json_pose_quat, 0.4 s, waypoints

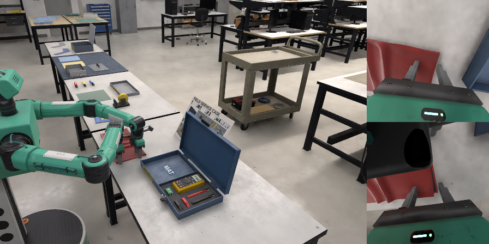R 538 -152 14, 0 6 -100, 8 -100 -5, 56. L 656 -142 14, -1 6 -100, 7 -100 -6, 48. Base. Camera 318 -1487 942, 38 80 -46, 91 -42 2
{"right": {"position": [0.538, -0.152, 0.014], "rotation": [0.028, -0.999, -0.038, -0.002], "gripper": 0.056}, "left": {"position": [0.656, -0.142, 0.014], "rotation": [0.029, -0.999, -0.037, 0.004], "gripper": 0.048}, "base": [0.000, 0.000, 0.000]}

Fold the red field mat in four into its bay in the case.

{"right": {"position": [0.537, -0.154, 0.012], "rotation": [0.030, -0.999, -0.038, -0.002], "gripper": 0.051}, "left": {"position": [0.658, -0.143, 0.012], "rotation": [0.029, -0.999, -0.037, 0.003], "gripper": 0.049}}
